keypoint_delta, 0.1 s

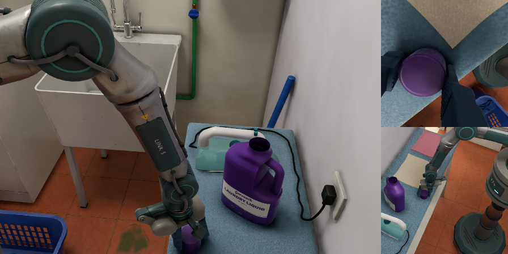R -24 787 461, 0 100 0, -91 0 -42, 58. Camera 808, 0 65 76, 100 0 0

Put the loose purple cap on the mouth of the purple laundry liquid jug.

R501481500490499498508499502
